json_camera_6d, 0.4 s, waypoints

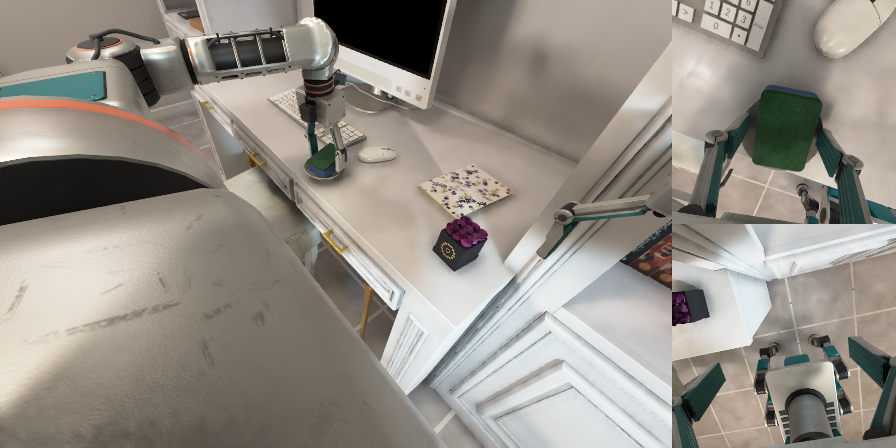R 301 81 308, 0 67 74, 59 60 -54, 144. L -25 -176 754, 6 62 78, 72 51 -46, 85. Camera 489, 0 -67 -74
{"right": {"position": [0.301, 0.081, 0.308], "rotation": [0.807, -0.438, 0.397, 0.591, 0.599, -0.541], "gripper": 0.144}, "left": {"position": [-0.025, -0.176, 0.754], "rotation": [0.686, -0.591, 0.423, 0.725, 0.511, -0.461], "gripper": 0.085}}

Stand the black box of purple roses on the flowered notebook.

{"right": {"position": [0.301, 0.081, 0.309], "rotation": [0.806, -0.438, 0.398, 0.591, 0.598, -0.541], "gripper": 0.144}, "left": {"position": [-0.025, -0.181, 0.749], "rotation": [0.687, -0.591, 0.423, 0.725, 0.512, -0.462], "gripper": 0.093}}
